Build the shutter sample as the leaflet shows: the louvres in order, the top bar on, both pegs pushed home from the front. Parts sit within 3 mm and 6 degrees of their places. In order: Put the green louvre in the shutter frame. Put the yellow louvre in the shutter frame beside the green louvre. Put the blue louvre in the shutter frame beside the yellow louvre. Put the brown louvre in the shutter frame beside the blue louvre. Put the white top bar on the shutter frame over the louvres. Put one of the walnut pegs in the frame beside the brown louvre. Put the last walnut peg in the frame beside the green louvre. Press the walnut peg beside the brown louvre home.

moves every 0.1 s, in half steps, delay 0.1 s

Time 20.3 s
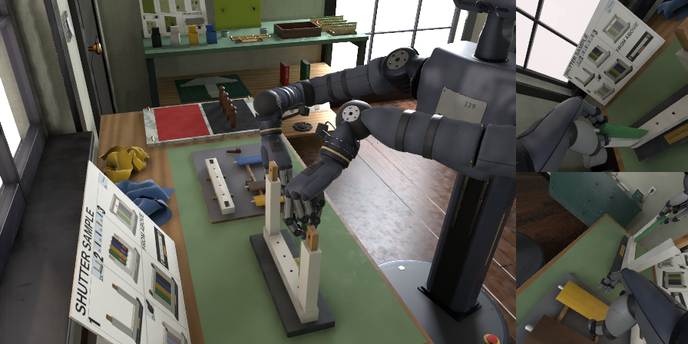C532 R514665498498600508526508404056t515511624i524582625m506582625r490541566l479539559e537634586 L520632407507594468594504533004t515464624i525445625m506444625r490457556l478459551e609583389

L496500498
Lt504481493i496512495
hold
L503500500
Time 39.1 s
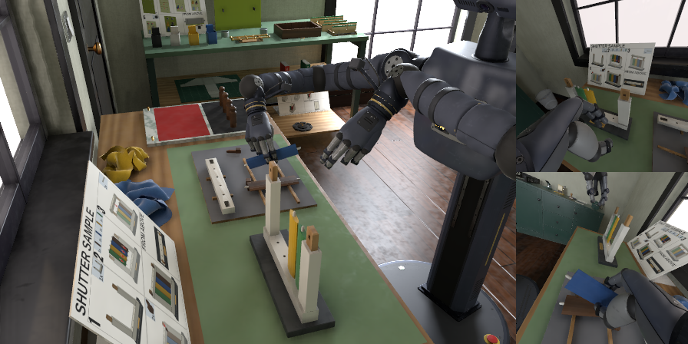C532 R510658519530594484490487401005t516540622i523560625m506561625r490542556l478542551e551629605 L540622459461588525554500584026t515474624i523432626m506432626r490460566l479460559e603584395

R533474406481532469500e495524481
R534476407481532469500
R534478407484532469500
R533480406484532469500
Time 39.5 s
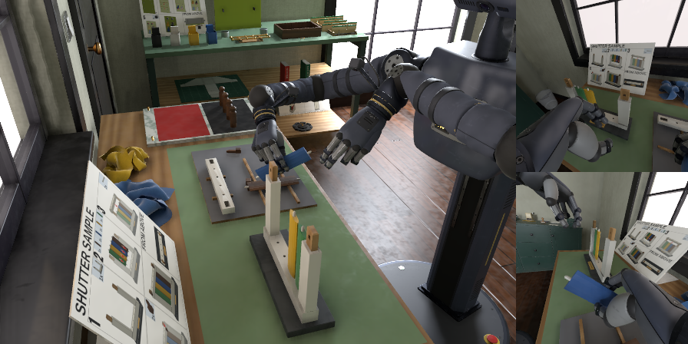C532 R517652498545581463463479410005t516540622i523559625m507561625r490543555l478542551e549636600 L540622459461588525554500584026t515474624i523432626m506432626r490460566l479460559e603583395

R532482404482532471500t502513495m499490496
R530484408482532471500
R525484428486526475500
R519488450491518485500
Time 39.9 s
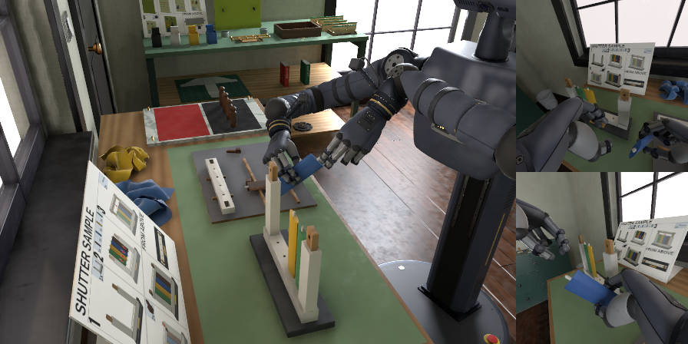C532 R524647476550564442438480424005t517540622i523559625m507561625r490543556l478542551e547643592 L540622459461588525554500584026t515474624i523432626m506432626r490460566l479460559e603583395

R510494474494510492500
R504498489498506497500
hold
hold
